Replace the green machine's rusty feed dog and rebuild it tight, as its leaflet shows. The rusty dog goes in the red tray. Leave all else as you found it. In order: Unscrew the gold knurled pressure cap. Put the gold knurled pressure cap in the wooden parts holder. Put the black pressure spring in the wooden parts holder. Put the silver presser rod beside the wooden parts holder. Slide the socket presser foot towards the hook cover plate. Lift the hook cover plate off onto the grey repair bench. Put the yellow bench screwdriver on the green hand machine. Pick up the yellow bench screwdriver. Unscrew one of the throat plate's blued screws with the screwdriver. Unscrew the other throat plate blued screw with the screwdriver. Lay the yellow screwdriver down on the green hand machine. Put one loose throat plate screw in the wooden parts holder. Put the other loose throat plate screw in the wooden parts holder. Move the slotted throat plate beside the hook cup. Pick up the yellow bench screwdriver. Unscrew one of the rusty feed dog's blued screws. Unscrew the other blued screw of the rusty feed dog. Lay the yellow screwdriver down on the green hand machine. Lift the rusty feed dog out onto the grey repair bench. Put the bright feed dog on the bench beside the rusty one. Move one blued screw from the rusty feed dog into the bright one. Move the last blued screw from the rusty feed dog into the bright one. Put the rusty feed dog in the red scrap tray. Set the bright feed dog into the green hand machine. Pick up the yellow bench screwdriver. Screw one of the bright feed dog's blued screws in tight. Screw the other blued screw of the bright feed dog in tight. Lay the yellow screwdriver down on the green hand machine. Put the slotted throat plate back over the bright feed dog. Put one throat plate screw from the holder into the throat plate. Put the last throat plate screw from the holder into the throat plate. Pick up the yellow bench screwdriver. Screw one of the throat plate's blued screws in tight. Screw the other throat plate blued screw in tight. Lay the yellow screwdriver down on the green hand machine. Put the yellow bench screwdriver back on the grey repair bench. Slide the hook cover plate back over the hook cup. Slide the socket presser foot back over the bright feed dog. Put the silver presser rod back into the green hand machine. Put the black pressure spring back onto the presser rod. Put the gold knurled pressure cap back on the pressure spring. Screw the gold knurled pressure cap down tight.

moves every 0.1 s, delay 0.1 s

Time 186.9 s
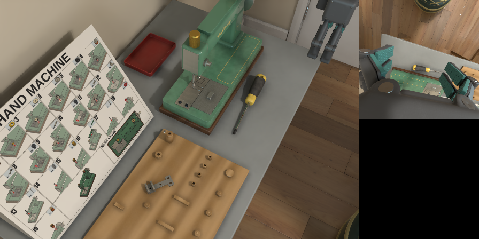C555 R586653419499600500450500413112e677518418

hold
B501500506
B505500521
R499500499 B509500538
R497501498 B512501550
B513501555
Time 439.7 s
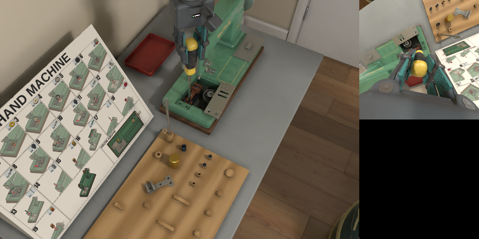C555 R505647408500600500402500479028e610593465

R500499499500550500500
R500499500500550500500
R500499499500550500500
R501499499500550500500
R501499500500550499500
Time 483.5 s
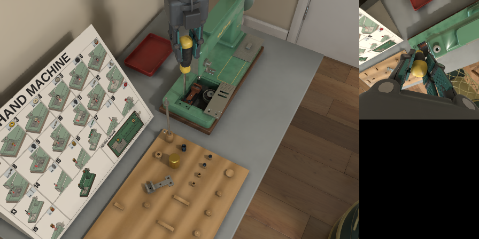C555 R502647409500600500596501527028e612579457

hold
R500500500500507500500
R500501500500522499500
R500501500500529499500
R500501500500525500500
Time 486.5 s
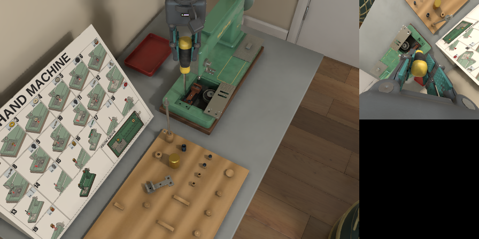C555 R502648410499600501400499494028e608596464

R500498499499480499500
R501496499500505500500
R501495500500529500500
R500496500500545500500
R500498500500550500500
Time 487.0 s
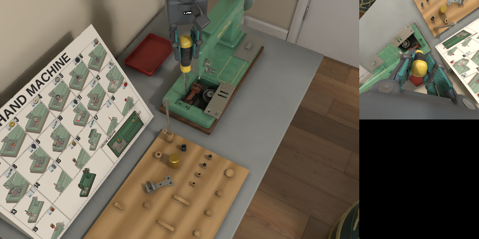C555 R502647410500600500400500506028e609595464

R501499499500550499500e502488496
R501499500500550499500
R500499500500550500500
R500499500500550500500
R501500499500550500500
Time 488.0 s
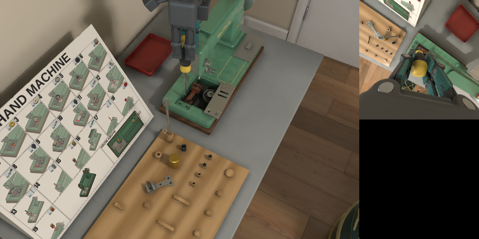C555 R502647410501600499533500594027e610585460

R501499499500551500500
R500500499500546499500
R500499500500538499500
R500499500500528500500
R500499500500517500500
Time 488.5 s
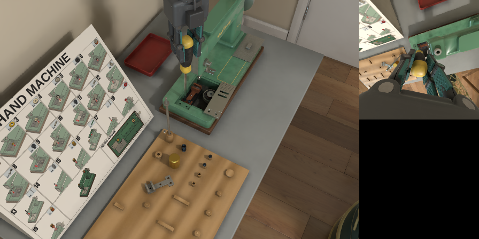C555 R502647409500600499594500534027e612579457

R500499500501509500500
hold
hold
hold
R500501500500518500500
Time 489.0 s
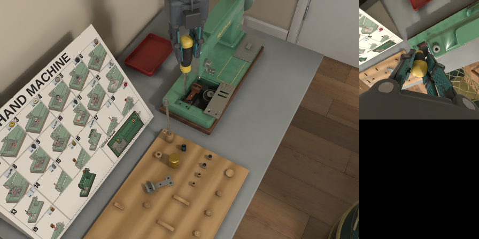C555 R502647409500600500596500527028e612578456

R500502500500536500500
R500501499500534500500
R500500500500525500500
R500500501500516500500
R500500501500509500500
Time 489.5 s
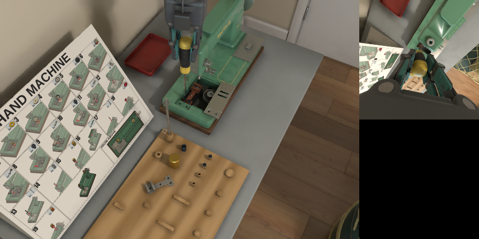C555 R502647410500600500597500475028e613575454

R500501500
R500501499500499500500
R501502499500490500500
R501502500500480500500
R500502501499465500500
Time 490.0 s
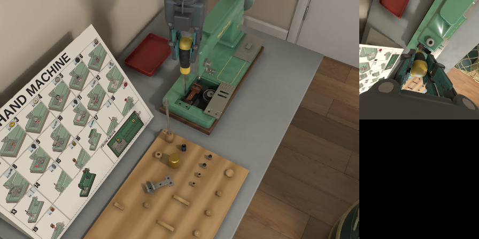C555 R502648409499600500599501487028e612575455

R500502501499453500500
R500502500500448500500
R500502499500448500500
R500500499500448500500
R500500500499448500500
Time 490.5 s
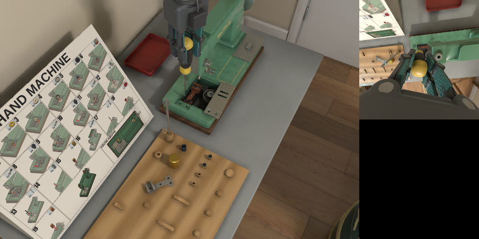C555 R502648410500600500568500574028e611582459

R500500501499448500500
R500500500499448500500
R500500499499449501500
R500500499500450501500
R500500499499451500500
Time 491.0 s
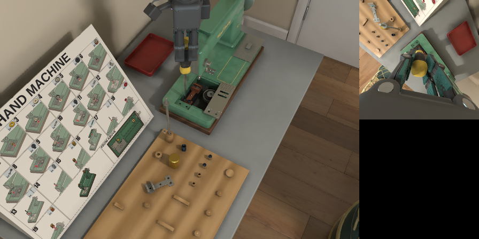C555 R502648410500600501475499597028e610588461

R500500500499450500500
R500500499499450500500
R500500499499450500500
R500500499499451500500
R500500499499451500500
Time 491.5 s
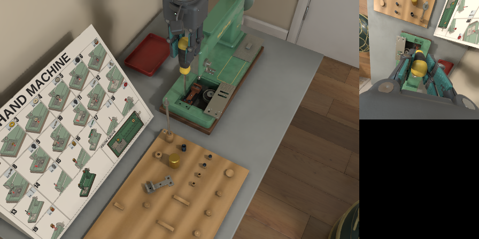C555 R502648410500600501410499544028e609592462

R501500499499450500500
R501500500499450500500
R500498500499464499500
R500496499499488499500
R501494499500513499500
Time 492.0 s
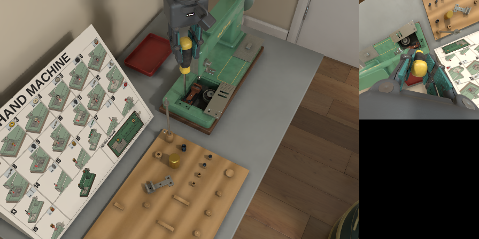C555 R501648410500600500406500467028e608596464

R501494500500535500500
R500497500500548500500
R500499500500551499500
R500500499500550499500
R501499499500550500500
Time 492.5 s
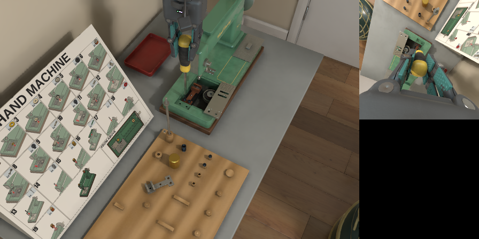C555 R502647410501600500413501549027e609592462

R501498500500550500500
R501499500500550500500
R500500500500550499500
R500500499500551499500
R501499499500550500500
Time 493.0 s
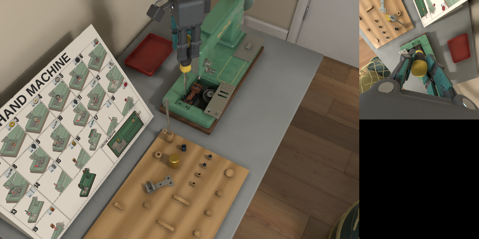C555 R502647410501600499491501600027e610587461

R501499499501549500500e503492498
R500499499500550500500
R500500499500551499500
R500500499500550499500
R500499499500544500500
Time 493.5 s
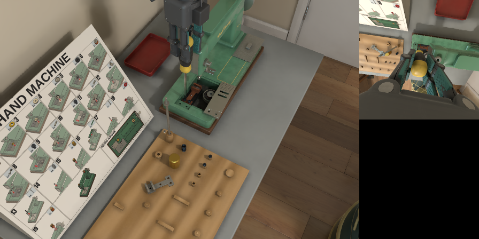C555 R502647409500600500577500564027e611582458

R501498500500535500500
R501499500500524500500
R500500500500514500500
R500500500500507500500
hold
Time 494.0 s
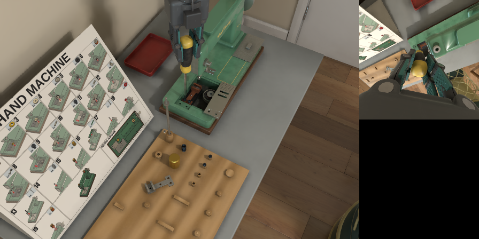C555 R502647409500600499596500527027e612579457

hold
R500499499
hold
R500499499
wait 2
R500500501500504500500
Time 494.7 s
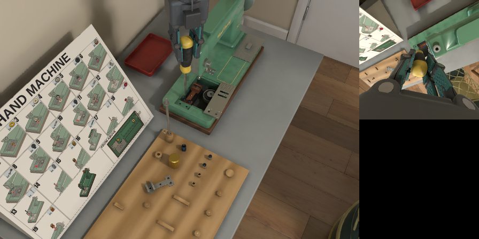C555 R502647409500600499596500527027e612578457

R499502502500506500500
R500502501500504500500
R500503500500500500500
R500502500500491500500
R500501500500480500500
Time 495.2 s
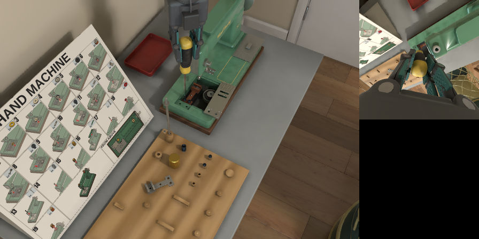C555 R502648410500600499596500527027e612579457

R500502500500466500500
R500502500500455500500
R500502500500450501500
R500502500499449501500
R500502500499450500500
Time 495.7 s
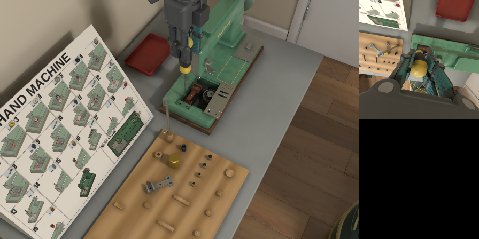C555 R502648410500600500545500589028e611584460

R500502500499449500500
R500502500499449500500
R500502499499449500500
R500501499499449500500
R500501499499449500500
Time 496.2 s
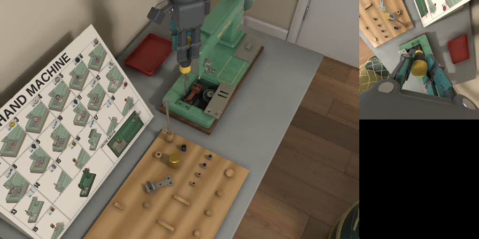C555 R502648410500600501451500587028e609590462

R500502499499449500500
R500501500500449501500
R500501500500449501500
R500501500500449500500
R500501500500449500500
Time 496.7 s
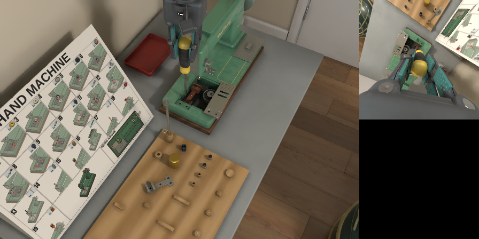C555 R502648410500600501400500507028e609595463

R500501500500454500500
R500498500500476500500
R500496500500501500500
R500495499500525500500
R500496499500542500500
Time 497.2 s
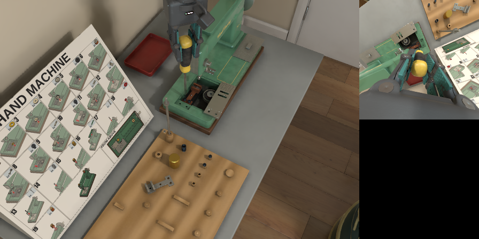C555 R501647410500600501401500484027e608595463

R501497500500549500500
R501499500500550500500
R501500500500550500500
R500499499500550500500
R500499499500550500500
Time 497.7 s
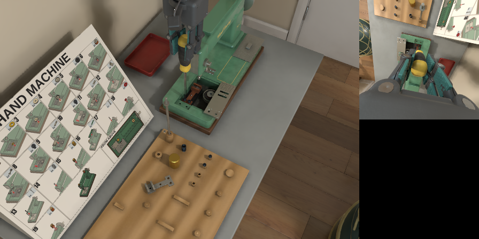C555 R502646410500600500430500572027e609590462

R501499499500550500500
R501499500500550500500
R500499499499550500500
R500500499499550499500
R500500499500551499500
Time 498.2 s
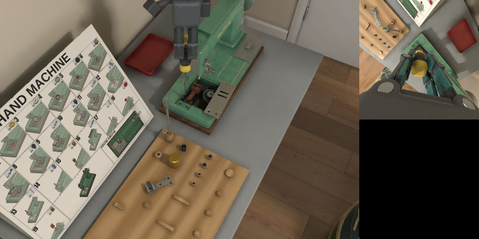C555 R502646410500600499519501598027e610585460

R501499499501551500500
R501499499501550500500
R500499500500548500500
R500499500499540500500e501494497
R500500500500530500500
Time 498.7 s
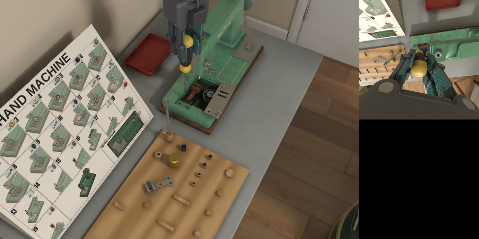C555 R502646409500600499589501545027e612580457

R500499500500519500500
R500498499500511500500
hold
hold
hold
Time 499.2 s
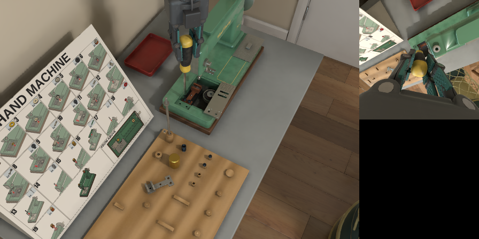C555 R502646409500600500596501527027e612578457

hold
R501500500500478500500
R500500500500456500500
R500501501500450500500
R500501501500450500500
R500500500500449500500
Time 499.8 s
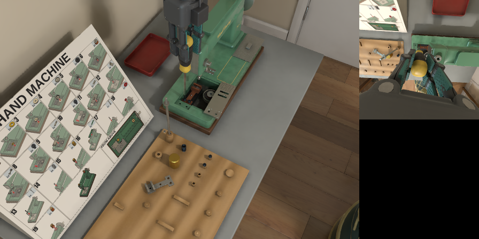C555 R502647410500600500554500584027e611583459

R500500500500449501500
R500501500500450501500
R500500500500449500500
R500500500500449500500
R500501500500450500500
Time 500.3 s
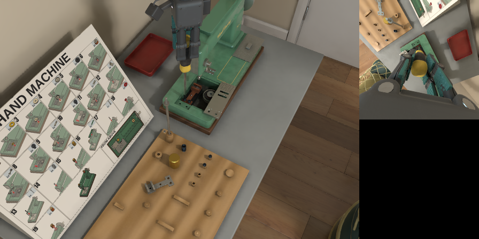C555 R502647410500600500460500592027e610589462

R500500500500457500500
R500500500500467500500
R500500499500478500500
R500500500500488500500
R501500500500494500500
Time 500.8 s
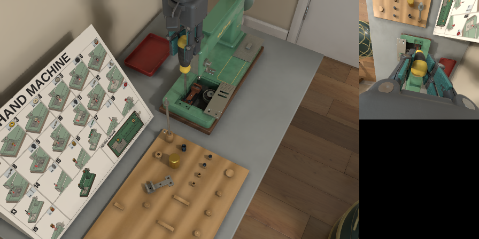C555 R501647410501600500418501557027e609592462

R501501500500497500500
R500502500500490501500
R500502499500480501500
R500501499500467500500
R499501500500455500500
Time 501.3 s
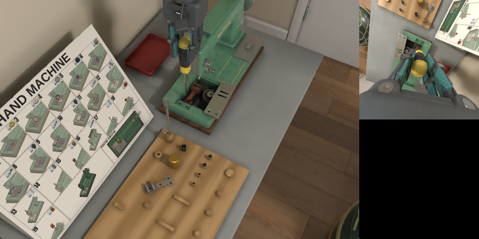C555 R502648410500600501404500527027e609594463

R499502500500450500500
R500501500500453501500
R500498499499475501500
R500496500499501500500
R500495500500525500500
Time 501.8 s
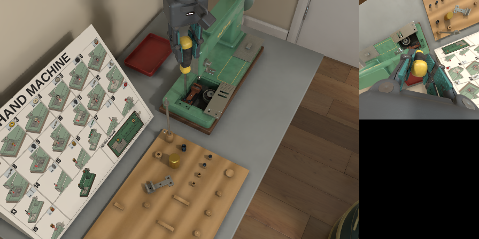C555 R502647410500600500404500471027e608596464

R501496499500542500500
R501497499500549500500
R500499500500550500500
R500500500500550499500
R500499499500550499500
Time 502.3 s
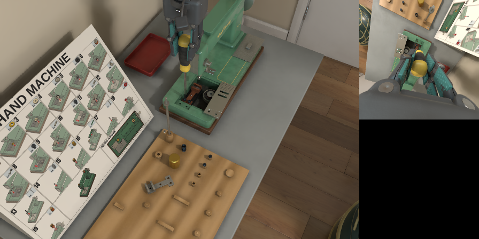C555 R502646410500600500418500557027e609592462

R501499499500550500500
R501499500500550500500
R500499500500550500500
R500499499500550499500
R501500499500550499500e501493497
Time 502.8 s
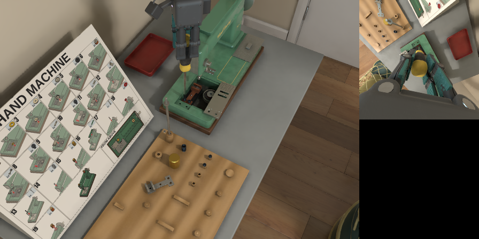C555 R502646410501600499500501600027e610586460

R501499499500551500500
R501499499500550500500
R500499499500551500500
R500500499500547499500
R500499500500539499500
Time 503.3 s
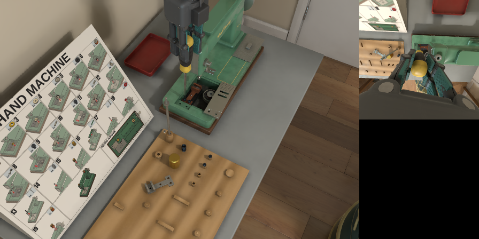C555 R502646409500600499582500558027e611581458

R500499500500530500500
R500499500500520500500
R500499500500511500500
hold
R501500499
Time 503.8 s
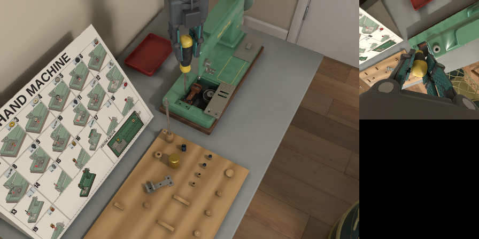C555 R502646410500600499596500527027e612579457

hold
hold
R500500501500511500500
R500502502500520500500
R500502501500514500500
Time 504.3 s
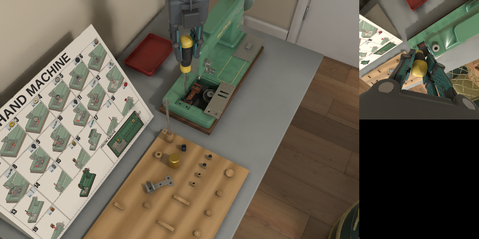C555 R502647410499600499599501512027e612578457

R500503499500502500500
R500503499500490500500
R500502500500480500500
R500502500500466500500
R500502500500454500500
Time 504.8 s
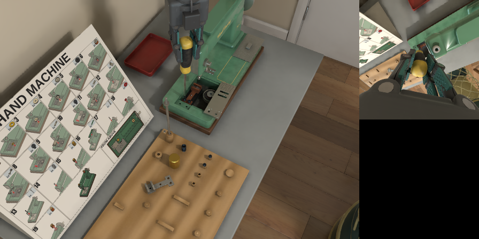C555 R502648410500600500592500538027e612580458

R500502500500449500500
R500502501500448500500
R500502501499448500500
R500502501499448500500
R500502500500448500500
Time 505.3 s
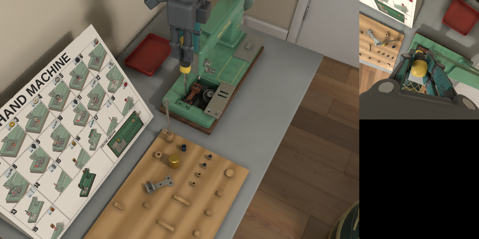C555 R502648410500600500519500598027e610586461

R500501499500448500500
R500501499499448500500
R500501500499447500500
R500501500499447500500
R500502500499448500500
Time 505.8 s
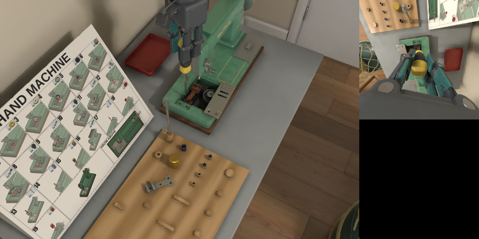C555 R502648410500600501427500569027e609591462

R500501500499448500500
R500501500499448500500
R500501499499449500500
R500501499500448500500
R500501499500448500500
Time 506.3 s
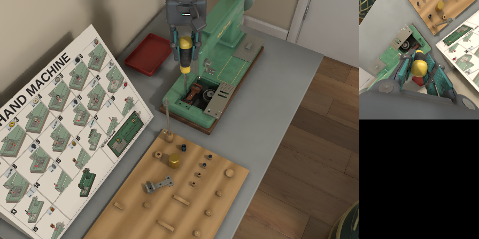C555 R502648410500600501403500477027e608596464

R500501500500452500500
R500498500499474500500
R500496500499496500500
R500495500500503500500
R500496501
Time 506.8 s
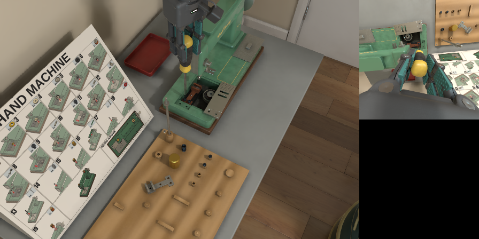C555 R502647410500600500420500440027e608597464

hold
hold
hold
R502490499500503500500
R506482498500507500500
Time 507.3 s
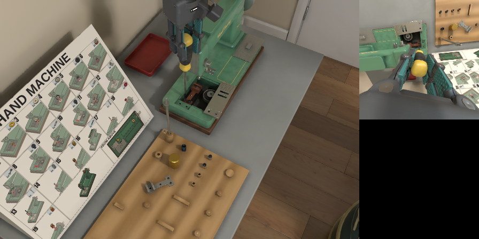C555 R502645410500600500418500442027e609596464

R518483495500518500500
R530489493500528500500
R537493495500532500500
R540494499500533501500
R543495507501533504500e531486533
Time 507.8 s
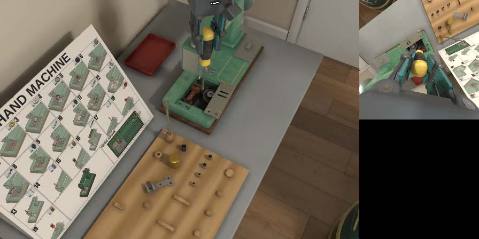C555 R518639408498600501401498488027e618588474

R547497514502533507500
R548503518503529511500
R546508518504523516500
R544513518507517521500e545490535
R542518518510513525500e541493530
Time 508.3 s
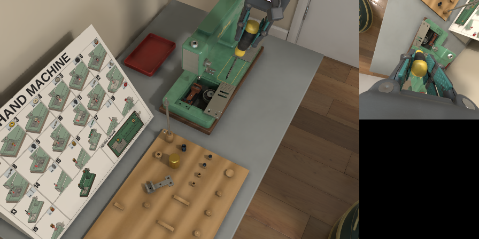C555 R540641416477597512409474533027e637581491

R537523518511511527500e533497523
R529527516512509527500e520500514
R513534513513506527500e502491496
R498541511515503527500e483481478
R490544509516502527500e465483464
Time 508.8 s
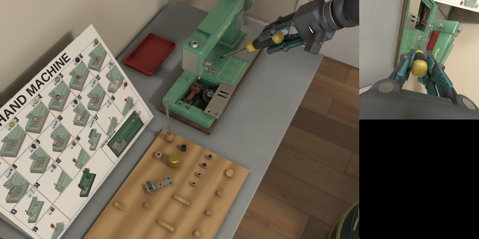C555 R554659426432562540447421532027e648576497

R488546508516501527500e452506464
R490547506516501525500
R492546504515501523500
R494538501512501519500
R496528499508501513500
